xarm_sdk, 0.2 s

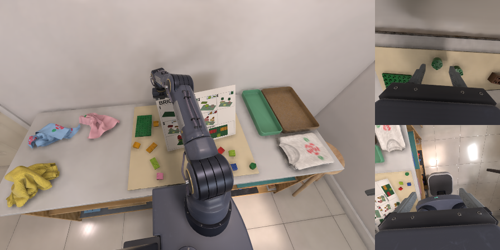R 376 32 485, 0 0 -100, 0 -100 0, 110. L -74 801 58, 0 0 -100, 100 -4 0, 60. Base. Head 82 55. Camera -19 74 832, 8 57 -82, 99 -14 0
right.set_servo_cartesian([375.7, 31.8, 484.9, 179.9, 0.1, -0.1])
right.set_gripper_position(850)
left.set_servo_cartesian([-73.9, 800.9, 58.4, -180.0, 0.1, 87.4])
left.set_gripper_position(465)
base.move(0.0, 0.0, 0.0)
head.move(82.0, 55.1)

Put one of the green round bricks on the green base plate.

right.set_servo_cartesian([375.9, 32.1, 484.9, 180.0, 0.0, -0.1])
left.set_servo_cartesian([-74.4, 802.0, 45.2, -179.9, 0.2, 88.2])
left.set_gripper_position(427)
base.move(0.0, 0.3, 0.0)
